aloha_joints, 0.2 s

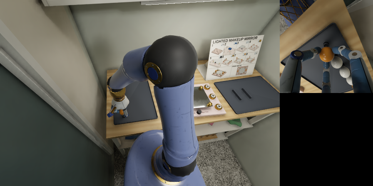R joints -23 17 11 126 -5 37 12, 360 195 73, 0 1 -100, 90 43 0, 33, tips 0 -23 146, 22 13 146, -22 13 146. Torso joints 531. Base. Camera 13 140 706, 59 -9 -80, -15 -99 0
[-0.407, 0.303, 0.184, 2.201, -0.084, 0.640, 0.207, 0.23, 0.000, -0.023, 0.146, 0.022, 0.013, 0.146, -0.022, 0.013, 0.146, 0.531, 0.000, 0.000, 0.000]

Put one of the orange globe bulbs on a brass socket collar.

[-0.401, 0.269, 0.190, 2.186, -0.072, 0.691, 0.196, 0.13, 0.000, -0.012, 0.142, 0.009, 0.005, 0.140, -0.010, 0.006, 0.141, 0.531, 0.000, 0.000, 0.000]
